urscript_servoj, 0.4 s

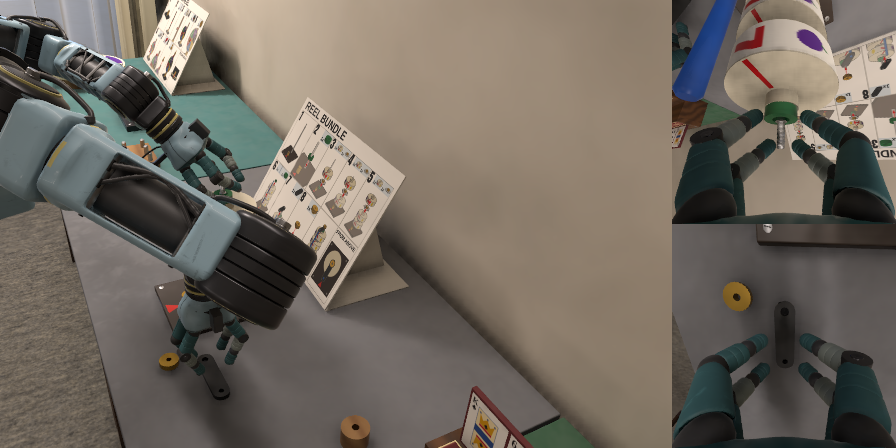R joints 54 58 -103 122 47 -66 89, 291 -199 55, 0 0 -100, 97 -23 0, 32, tips 19 -24 131, 19 24 131, -19 24 131, -19 -24 131. L joints 65 33 -88 122 32 -62 -36, 441 -43 247, 50 -46 -73, 68 74 0, 38, tips 18 24 131, 19 -30 131, -19 -17 130, -19 17 130. Torso joints 882. Base. Camera -70 -842 768, 59 61 -53, 74 -67 5
servoj([0.9370, 1.0171, -1.7962, 2.1322, 0.8244, -1.1580, 1.5469]) # right
rq_move(182) # right
set_thumb([0.019, -0.024, 0.131]) # right
set_index([0.019, 0.024, 0.131]) # right
set_middle([-0.019, 0.024, 0.131]) # right
set_ring([-0.019, -0.024, 0.131]) # right
servoj([1.1344, 0.5787, -1.5430, 2.1245, 0.5655, -1.0830, -0.6309]) # left
rq_move(169) # left
set_thumb([0.018, 0.024, 0.131]) # left
set_index([0.019, -0.030, 0.131]) # left
set_middle([-0.019, -0.017, 0.130]) # left
set_ring([-0.019, 0.017, 0.130]) # left
set_torso([0.882])
set_base([0.000, 0.000, 0.0000])

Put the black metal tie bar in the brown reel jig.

rq_move(183) # right
set_index([0.019, 0.025, 0.130]) # right
rq_move(126) # left
set_thumb([0.018, 0.036, 0.131]) # left
set_index([0.019, -0.036, 0.131]) # left
set_middle([-0.019, -0.036, 0.131]) # left
set_ring([-0.019, 0.036, 0.131]) # left
